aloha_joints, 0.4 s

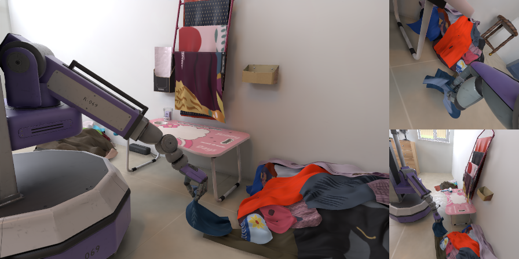R joints 44 56 8 -28 -21 40, 409 -375 124, 1 -2 -100, 49 -87 2, 3, tips 16 36 120, 20 54 121, 4 54 123, -13 48 119, -28 50 106. Torso joints 97. Camera -378 -853 622, 82 52 -26, 54 -84 3
[0.773, 0.974, 0.008, -0.497, -0.372, 0.696, 0.03, 0.016, 0.036, 0.120, 0.020, 0.054, 0.121, 0.004, 0.054, 0.123, -0.013, 0.048, 0.119, -0.028, 0.050, 0.106, 0.097]

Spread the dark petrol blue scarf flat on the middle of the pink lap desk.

[0.773, 0.988, 0.004, -0.481, -0.385, 0.678, 0.00, 0.018, 0.052, 0.113, 0.020, 0.040, 0.115, 0.005, 0.048, 0.120, -0.013, 0.047, 0.119, -0.028, 0.050, 0.107, 0.131]
